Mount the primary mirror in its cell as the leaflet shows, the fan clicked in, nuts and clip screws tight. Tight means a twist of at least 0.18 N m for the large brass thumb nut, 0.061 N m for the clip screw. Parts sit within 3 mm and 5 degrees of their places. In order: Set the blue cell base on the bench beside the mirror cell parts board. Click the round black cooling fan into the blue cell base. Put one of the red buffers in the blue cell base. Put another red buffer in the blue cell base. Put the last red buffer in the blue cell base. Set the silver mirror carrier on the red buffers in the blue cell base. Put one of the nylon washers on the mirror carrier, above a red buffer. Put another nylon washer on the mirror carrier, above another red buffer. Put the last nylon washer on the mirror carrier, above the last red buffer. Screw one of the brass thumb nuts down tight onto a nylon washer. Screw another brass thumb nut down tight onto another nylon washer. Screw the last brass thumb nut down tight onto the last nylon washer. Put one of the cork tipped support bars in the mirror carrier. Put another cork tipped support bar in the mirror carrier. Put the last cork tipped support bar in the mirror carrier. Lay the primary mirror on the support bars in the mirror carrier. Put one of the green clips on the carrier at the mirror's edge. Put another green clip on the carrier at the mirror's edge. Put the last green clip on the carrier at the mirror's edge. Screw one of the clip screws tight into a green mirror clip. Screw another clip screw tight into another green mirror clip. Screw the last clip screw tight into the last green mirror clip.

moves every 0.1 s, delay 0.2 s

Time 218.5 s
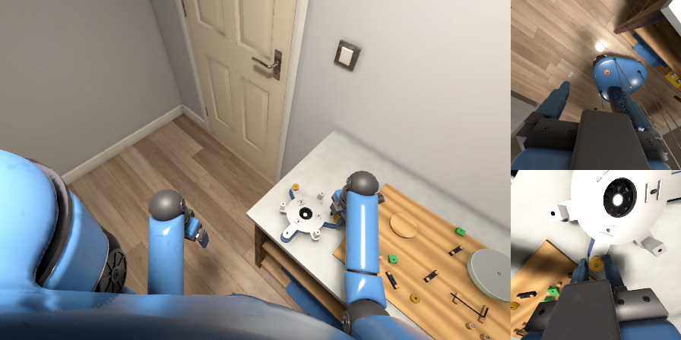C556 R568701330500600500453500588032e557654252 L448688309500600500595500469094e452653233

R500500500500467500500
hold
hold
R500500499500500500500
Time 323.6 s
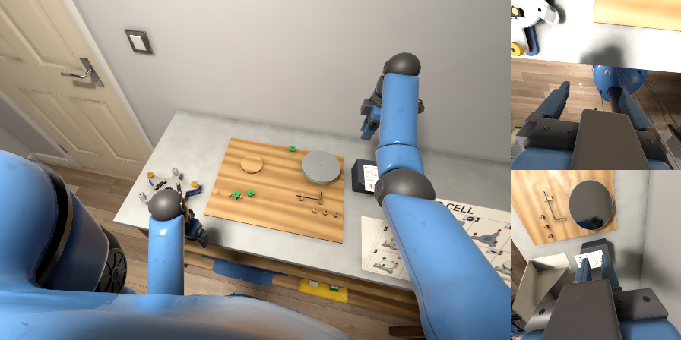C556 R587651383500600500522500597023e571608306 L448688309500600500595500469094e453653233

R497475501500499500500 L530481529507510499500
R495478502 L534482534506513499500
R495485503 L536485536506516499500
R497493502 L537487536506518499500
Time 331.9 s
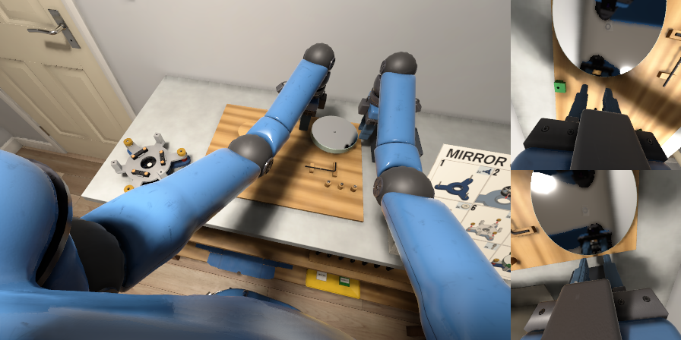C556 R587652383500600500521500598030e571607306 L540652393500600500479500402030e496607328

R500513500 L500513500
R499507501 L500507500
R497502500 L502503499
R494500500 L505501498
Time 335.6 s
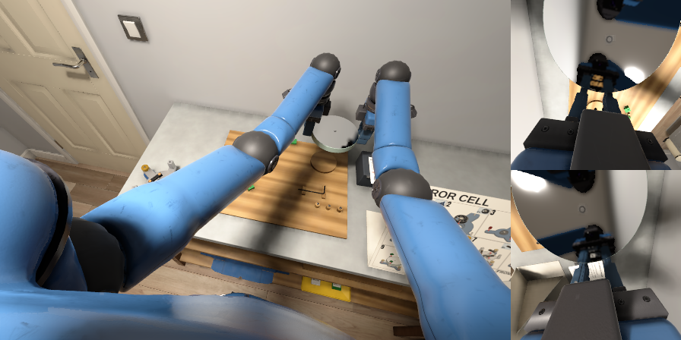C556 R586658383502600499521500598030e569607306 L542658393498600500479499402030e498604327

R490476502e498477501 L508475497e503476499
R490479502e498478501 L508478497e503477499
R490483501e498482501 L508482496e503481499
R490489501e498489501 L509488496e503488499
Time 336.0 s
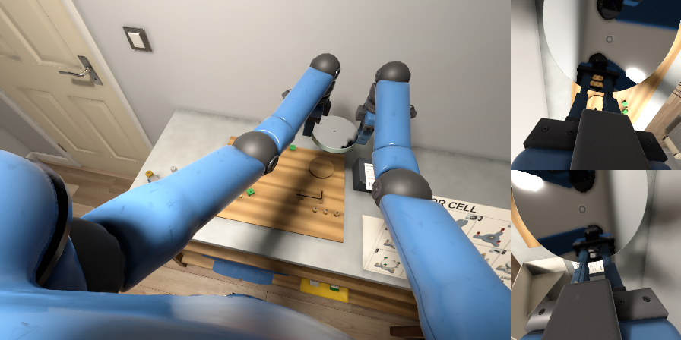C556 R586658383502600499521500598030e569609306 L543658393498600500478500402030e498605327

hold
R491496502 L509495497
hold
hold
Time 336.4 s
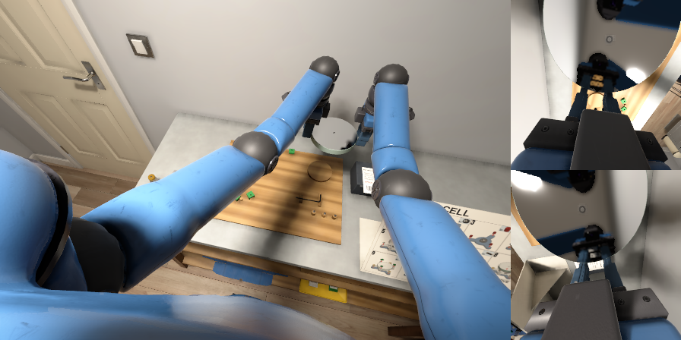C556 R586660383502600499521500598030e569609306 L543660393498600500478499402030e498606327

hold
L508494496
hold
B500502500
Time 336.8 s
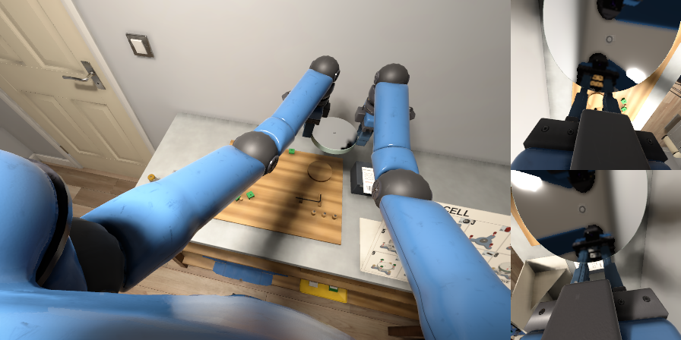C556 R586659383502600499521500598030e569609305 L543660393498600500478499402030e498606327

B499504500
B499506500
B499507500
B499508500
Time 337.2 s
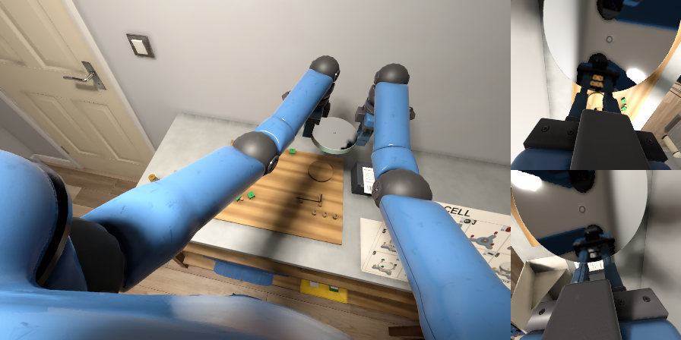C556 R586660383502600499521500598030e569609305 L542660393498600500479499402030e497606327

B499509500
B499510500
B499510500
B499510500
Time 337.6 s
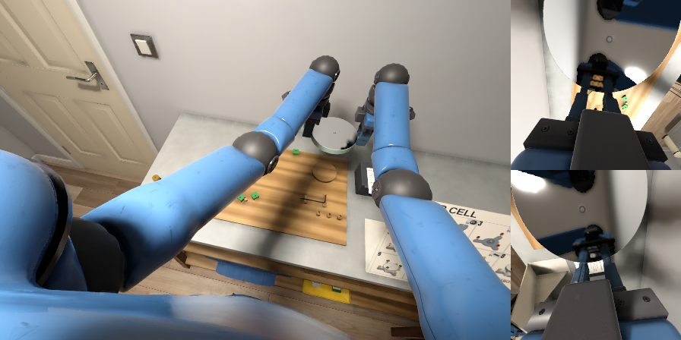C556 R586659383502600499521500598030e569609305 L543660393498600500479499402030e498606327

B499510500
B499509501
B499508501
B499508500
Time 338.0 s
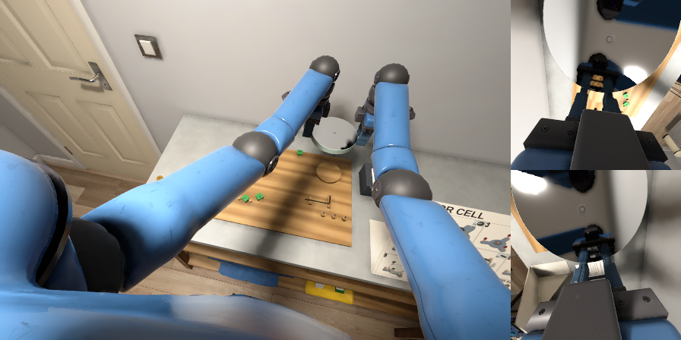C556 R586659383502600499521500598030e570609305 L543660393498600500479499402030e498606327

B499507500
B499505500
B500503500
hold
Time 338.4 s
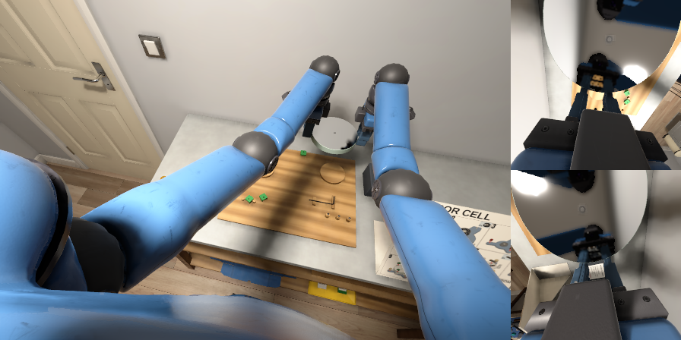C556 R586659383502600499521500598030e569609305 L543660393498600500479499402030e498606327

B500501500
B499502500
B499503500
B500504500
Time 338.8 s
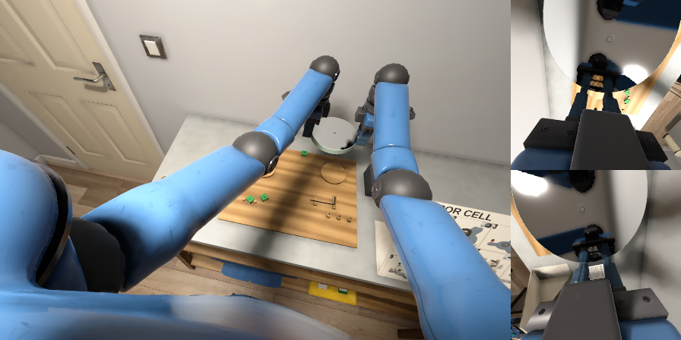C556 R586660383502600499521500598030e569609305 L542660393498600500479499402030e497606327

B500506500
B499507500
B499508500
B499509500
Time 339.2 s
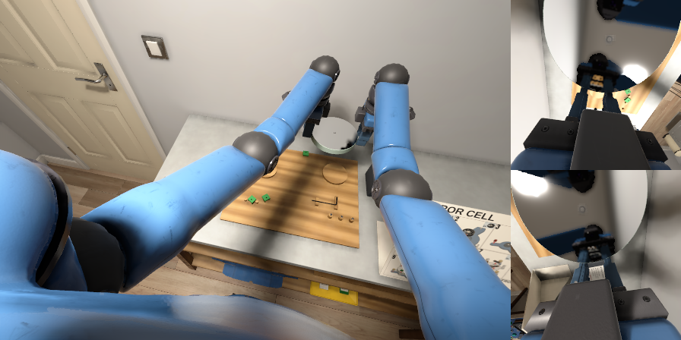C556 R586659383502600499521500598030e569609305 L543660393498600500479499402030e498606327

B499510500
B498510501
B498510501
B499509500
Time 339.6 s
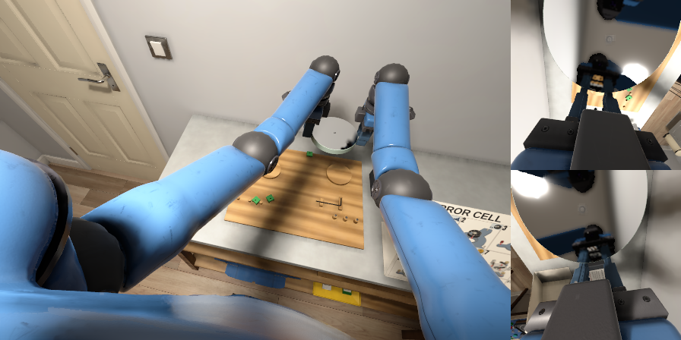C556 R586659383502600499521500598030e569609305 L543660393498600500479499402030e498606327

B499509500
B499508500
B499508500
B500506500
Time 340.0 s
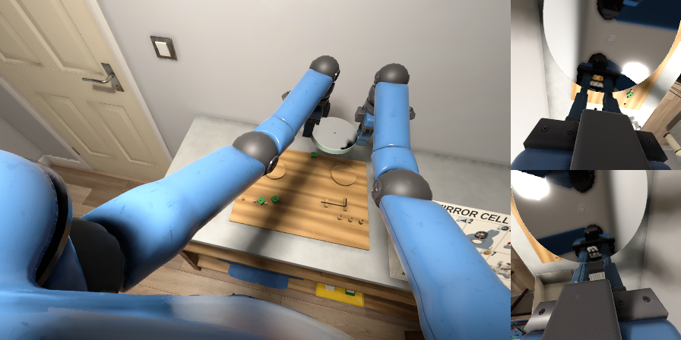C556 R586659383502600499521500598030e569609305 L543660393498600500479499402030e498606327

B500505500
B499503500
B499502500
hold
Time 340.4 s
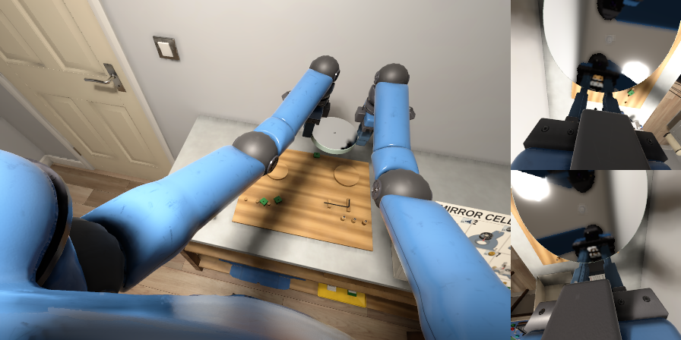C556 R586659383502600499521500598030e569609305 L543660393498600500479499402030e498606327

B500502500
B500503500
B500505500
B499506500
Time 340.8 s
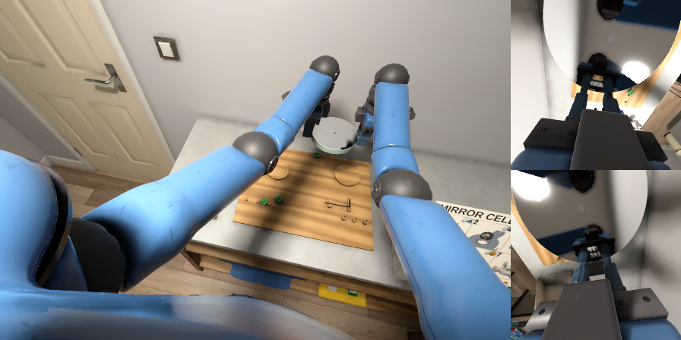C556 R586659383502600499521500598030e568609306 L542660393498600500479499402030e497606327

B499507500
B499508501
B499509501
B499510500
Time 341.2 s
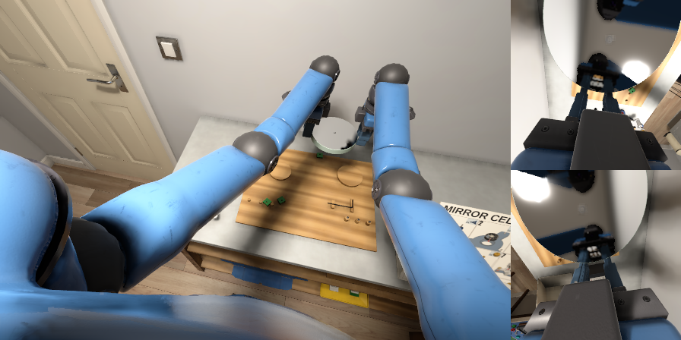C556 R586659383502600499521500598030e569609305 L543660393498600500479499402030e498606327

B499510500
B499510500
B499509500
B499509500
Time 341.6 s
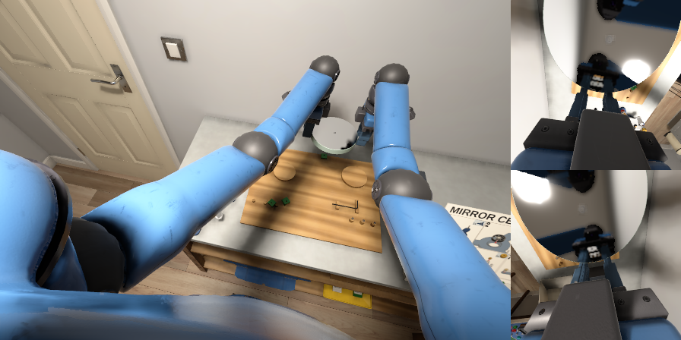C556 R586659383502600499521500598030e569609305 L543660393498600500479499402030e498606327

B499509500
B499508500
B499506500
B499504500
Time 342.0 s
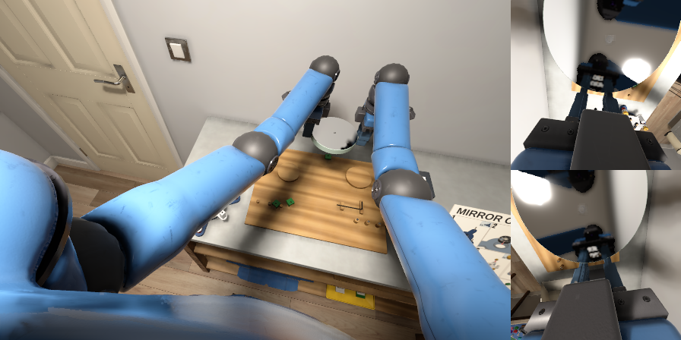C556 R586659383502600499521500598030e569609305 L543660393498600500479499402030e498606327

B499503500
hold
hold
B500502500
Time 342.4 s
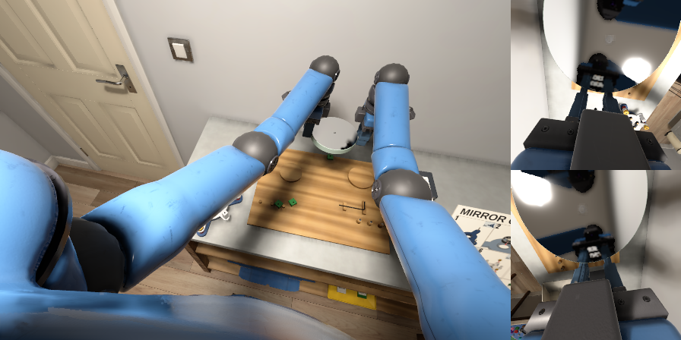C556 R586659383502600499521500598030e569609305 L543660393498600500479499402030e498606327

B500504500
B500506500
B499508501
B499509501
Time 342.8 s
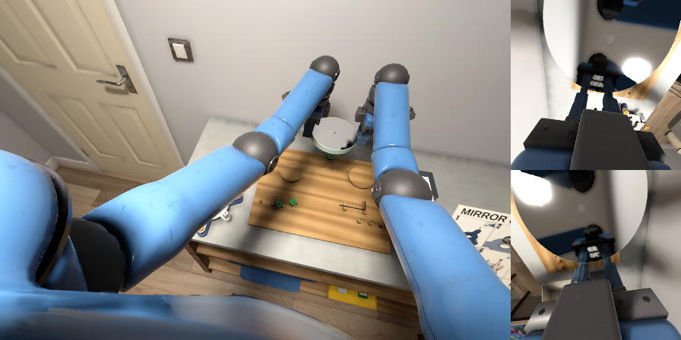C556 R586659383502600499521500598030e569609306 L542660393498600500479499402030e497606327

B499509500
B499509500
B498509500
B499509500
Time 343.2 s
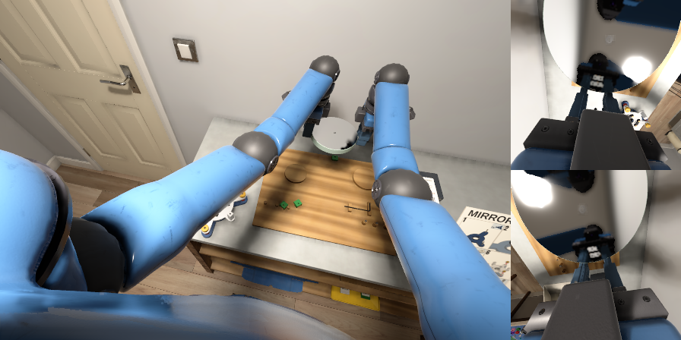C556 R586659383502600499521500598030e570609305 L543660393498600500479499402030e499606327

B499508500
B499506500
B499504500
hold
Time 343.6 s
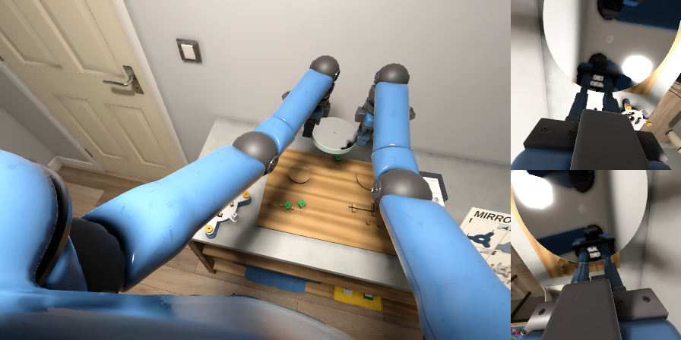C556 R586659383502600499521500598030e569609305 L543660393498600500479499402030e498606327

hold
hold
R486498499 L504497495
R480500497 L498499493
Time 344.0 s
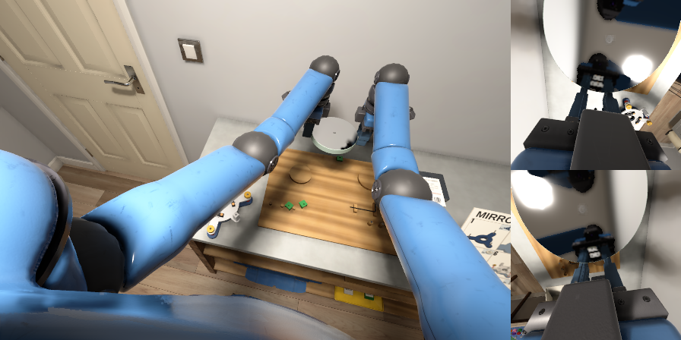C556 R586659383502600499521500598030e569609305 L543660393498600500479499402030e498606327

R473503495 L491503490
R468505493 L486504488
R463508490 L481507485
R461509489 L479509484
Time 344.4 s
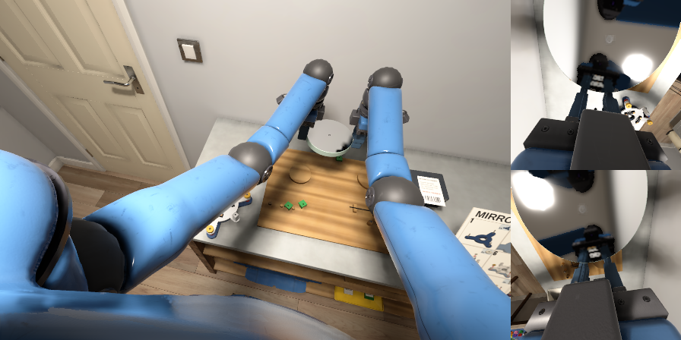C556 R579662381502600499521500598030e565615303 L536662390498600500478500402030e493615324

R460511488 L478510483
R459512488 L478511483
R459513488 L477513483
R459513489 L477513484
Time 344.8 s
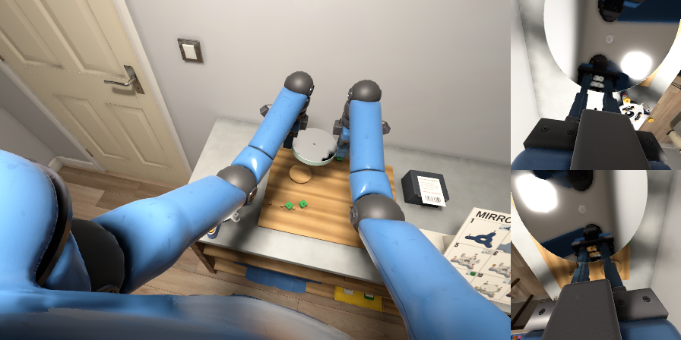C556 R566668375502600500521500598030e559624297 L523668385498600500479500402030e484628317

R459512489 L477512484
R459511489 L477511484
R459511488 L477511483
R458510488 L477511483
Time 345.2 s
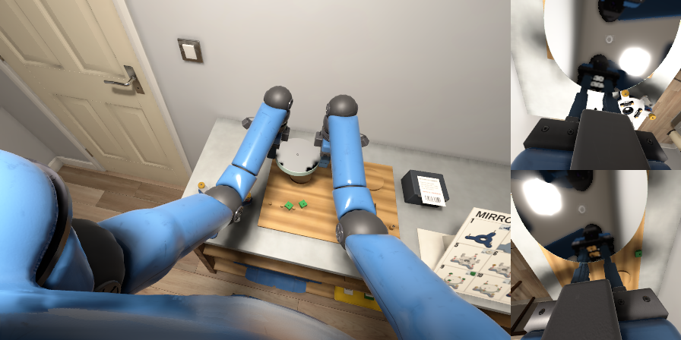C556 R553675370502600499521500598030e552630291 L509675379498600500479500402030e476638310

R458510488 L476511484
R458510488 L477510484
R458510488 L477510484
R458510488 L476511484
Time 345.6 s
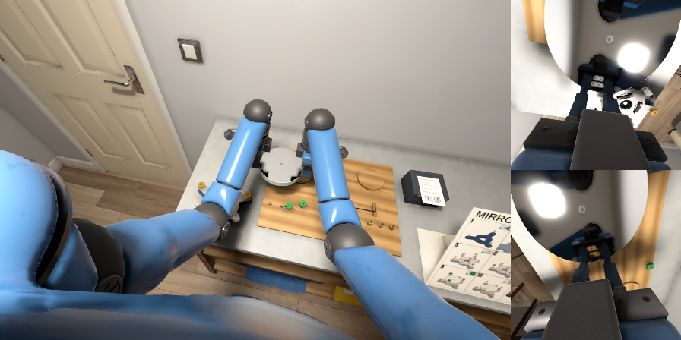C556 R541680365502600499521500598030e548634287 L497680374498600500479500402030e470644304

R458509489 L476510484
R458507489 L476508483
R457506488 L475507483
R456504488 L475506483
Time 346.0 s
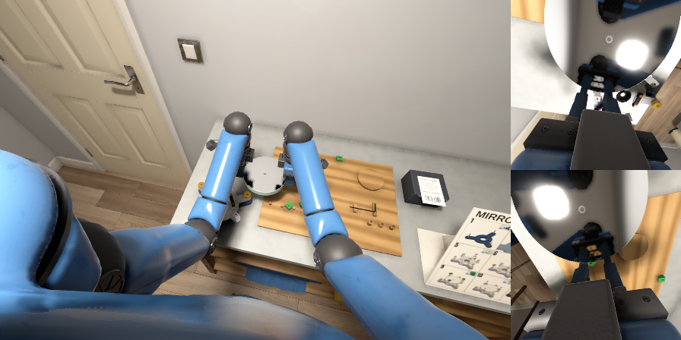C556 R527686359503600499521500598030e542638282 L483686368498600500479500402030e462649296

R456503488 L475505483
R456503488 L475505483
R456503488 L475505483
R456502488 L475505483
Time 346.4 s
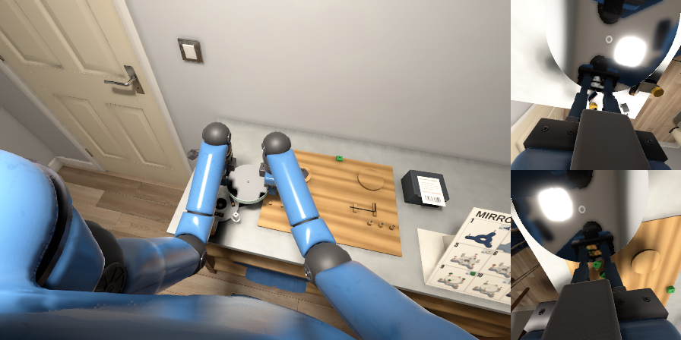C556 R512690353503600499521500598030e537639278 L469690362498600501479500402030e456653287

R456502488 L475504483
R457501489 L476503484
R461498490 L479501485
R465496492 L484499487
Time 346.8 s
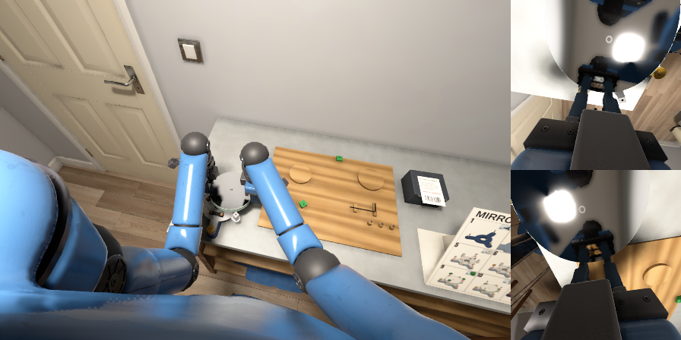C556 R496694346503600499521501598030e530640275 L452693355498600501479500402030e452656278

R471496494 L490499489
R477495497 L495498491
R483494499 L502498494
hold
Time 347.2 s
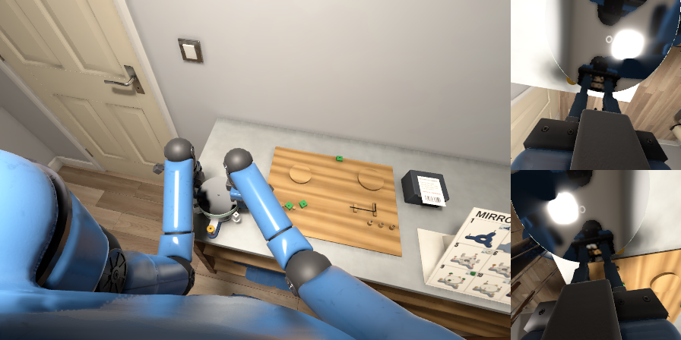C556 R488694342503600499521501598030e526639274 L444693352498600501478500402030e450656275

L508498497
hold
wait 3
R491496504504500502500 L509500498501500496500
R492497505506500502500 L510502499503500496500
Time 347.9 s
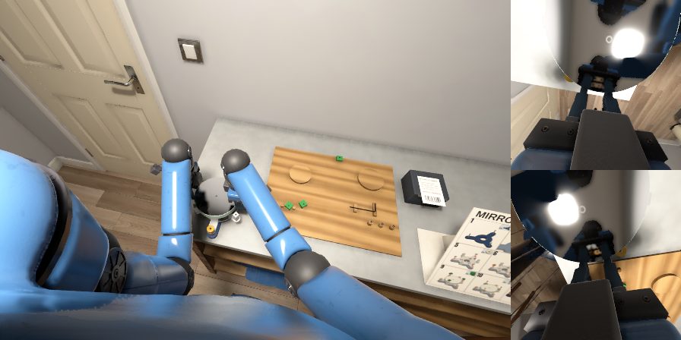C556 R487694342503600499521501598030e526639274 L443693352498600501478500402030e450656274

R492498504506500501500 L510502499504500496500
R492497504506500501500 L510502499504500495500
R491497504506500501500 L510502499504500495500
R491498504506500501500 L510502500504500495500
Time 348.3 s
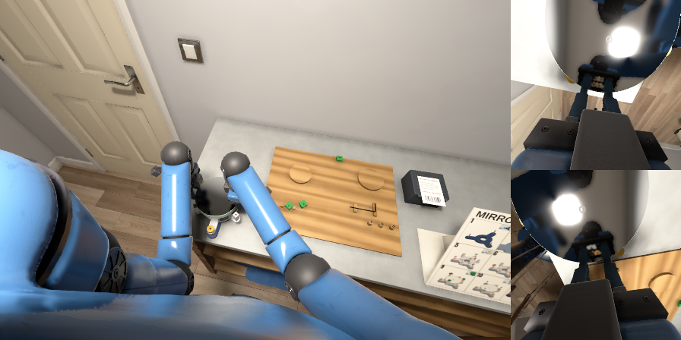C556 R487695343504600504521496598030e526640272 L444694352499600505479505402030e450656272

R491499503 L510502499
R490499502 L509503498
R490500502 L509503497
R490499502 L508502497
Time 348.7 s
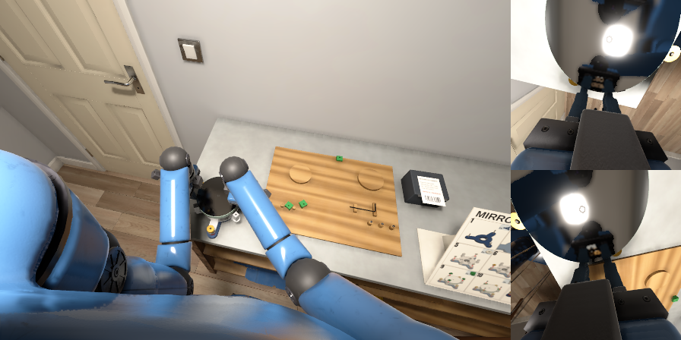C556 R488696344507599509520490597030e526641270 L445696353502599511479511403030e450657269

R489497499 L508500494
R488496497 L507499492
R488498498 L507501494
R489501500 L508504495
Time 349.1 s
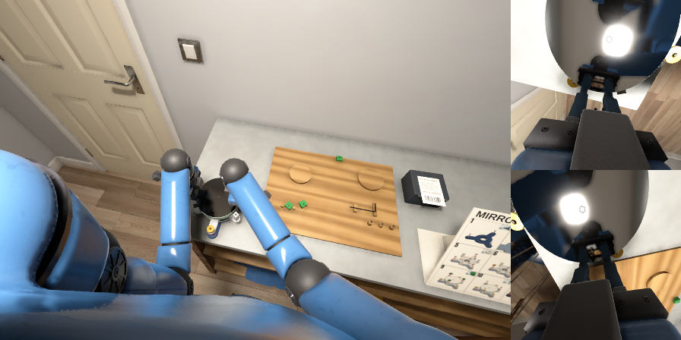C556 R488698343507599509520490597030e526642270 L445698353502599511479511403030e450657268

R489503500 L508506496
R489502500 L508505496
L508502495
R489496500
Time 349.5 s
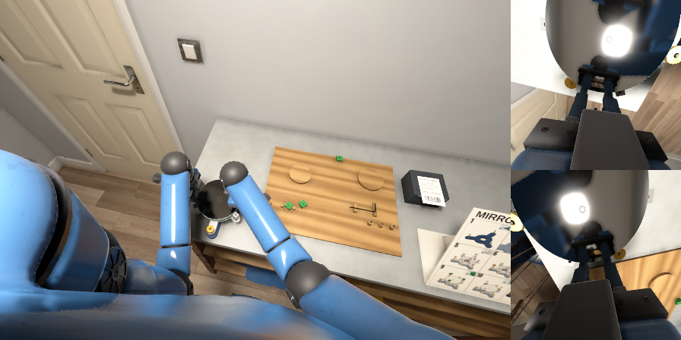C556 R488700343507599509521489597030e526642269 L444700352502599511479511403030e450657267

L508499495
hold
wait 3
R489496500500500503500 L508500495497500497500
R489497500498500503500 L508501495495500498500
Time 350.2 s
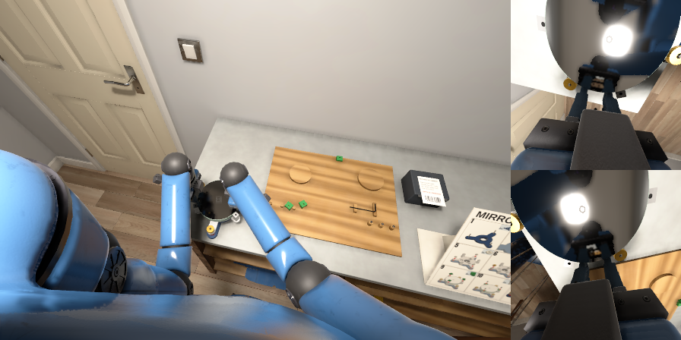C556 R488701343507599509521490597030e526642269 L444701352502599511479511403030e450657267

R489498500496500504500 L508501495494500498500
R489499500497500504500 L508502495494500498500
R489499501499500503500 L508502495
R489498501 L508501495
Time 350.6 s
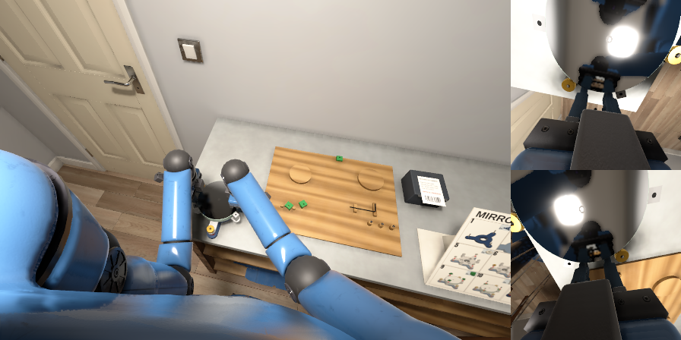C556 R488702342506600503521496598030e526640272 L444702352500600505479505402030e450657270

R489497501 L508501495
R489498501 L508501495
R489499501 L508502495
R489500501501500503500 L508504495
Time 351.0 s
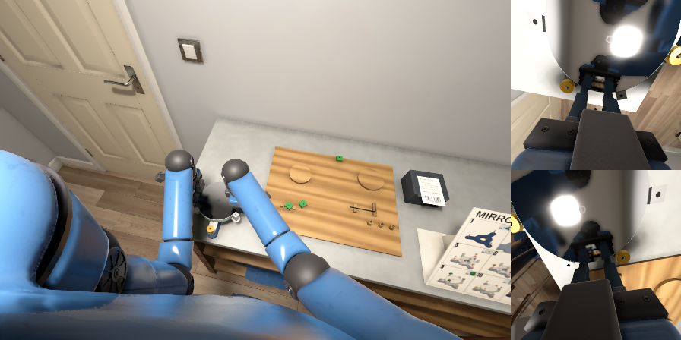C556 R488703343506600502521496598030e525640273 L444703352500600504479504402030e450657271

hold
R490501501
hold
hold
R492501500 L506504496
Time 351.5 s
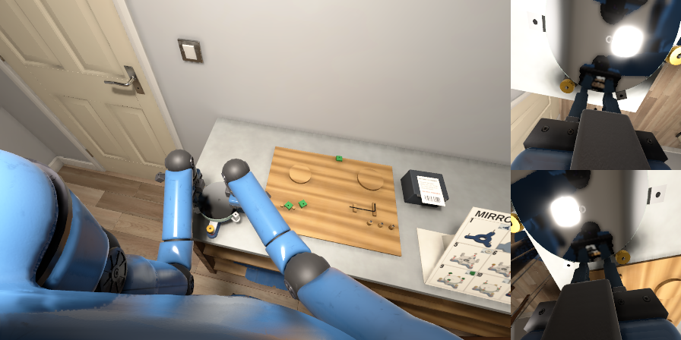C556 R488703343505600503521496598030e525640274 L444703353500600505479504402030e450657272

R495501500 L503504497
R497501499 L500504497
R500500498 L498503498
R503500498 L495502499
R505500498 L494500501
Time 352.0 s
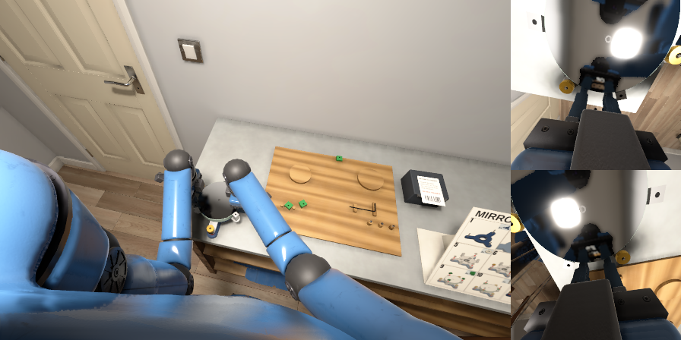C556 R488703343503600503521496598030e526641272 L444704352502600504479504402030e450657271

R504500499 L496499501
hold
hold
hold
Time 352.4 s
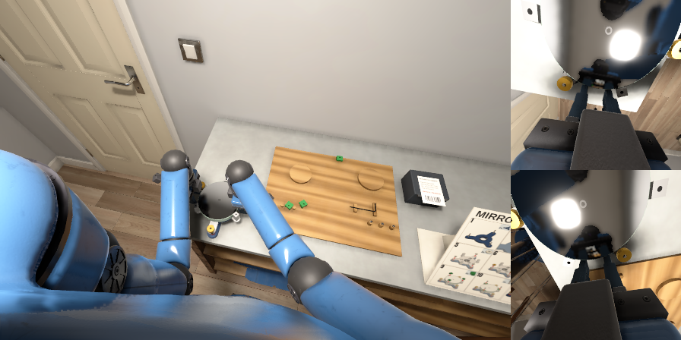C556 R489703343503600503521496598030e528641272 L443704352503600503479504402030e450657272

hold
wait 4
R499500500 L499500500
hold
hold
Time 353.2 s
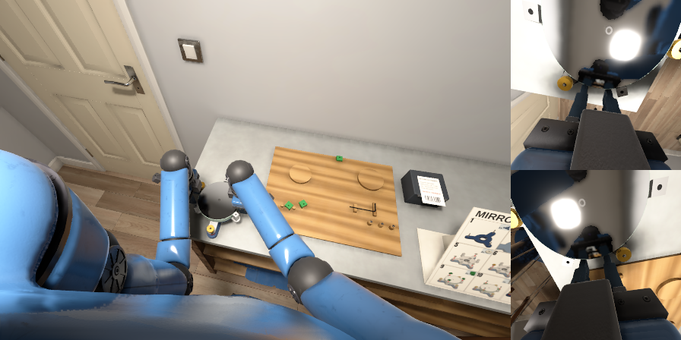C556 R489703343503600503521496598030e527641272 L442704352503600503479504402030e450657272

hold
R500486500 L500486500
R500474500 L500474500
R500480500 L500478500
